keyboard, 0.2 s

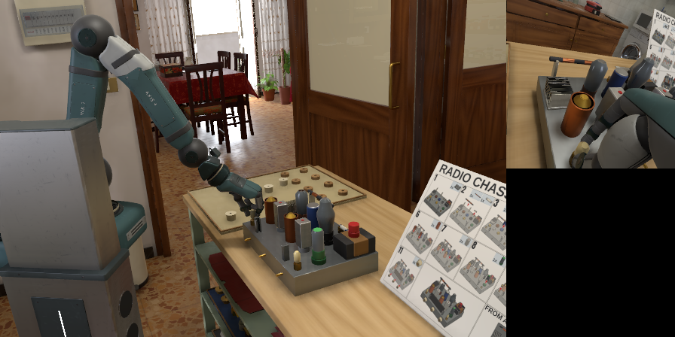R -41 514 1159, 12 94 31, 92 1 -38, 5, tips 14 31 124, 16 58 126, 6 45 69. Base. Camera 1422, -3 32 95, 100 8 0

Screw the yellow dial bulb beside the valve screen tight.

> z5 thumb -1 -3 0 index 0 3 0
